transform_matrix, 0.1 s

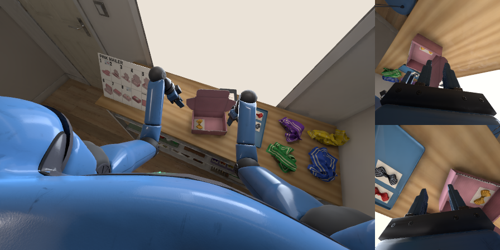R 554 -157 99, 0 0 -100, -61 79 0, 51. L 546 168 192, 12 -40 -91, 87 49 -9, 30. Camera 93 15 824, 45 11 -88, 24 -97 0
right matrix: -0.791 -0.611 -0.002 0.554 -0.611 0.791 0.001 -0.157 0.001 0.002 -1.000 0.099; gripper: 0.051
left matrix: -0.479 0.869 0.124 0.546 0.778 0.486 -0.397 0.168 -0.406 -0.094 -0.909 0.192; gripper: 0.030

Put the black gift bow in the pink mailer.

right matrix: -0.704 -0.710 -0.003 0.558 -0.710 0.704 0.002 -0.183 0.001 0.003 -1.000 0.097; gripper: 0.050
left matrix: -0.479 0.869 0.124 0.546 0.779 0.486 -0.397 0.168 -0.405 -0.094 -0.909 0.192
